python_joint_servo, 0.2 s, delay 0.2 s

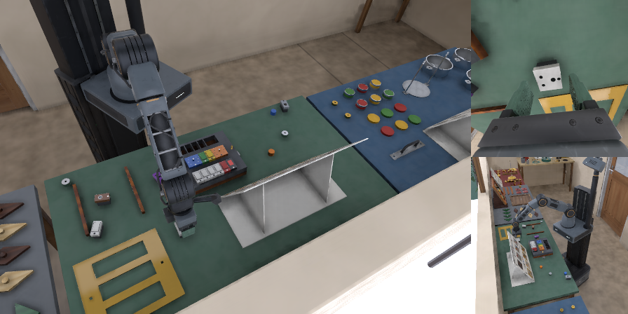R joints 28 56 79 1 45 -92, 539 -254 60, 0 1 -100, 90 -44 0, 64. Torso joints 568. Base. Camera 878 -543 919, -33 53 -78, 80 59 6
arm.servo_j([0.491, 0.973, 1.379, 0.013, 0.794, -1.610])
arm.gripper.move(0.064)
torso.move(0.568)
base.move(0.000, 0.000, 0.000)

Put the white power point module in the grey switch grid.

arm.servo_j([0.489, 1.003, 1.376, 0.013, 0.767, -1.608])
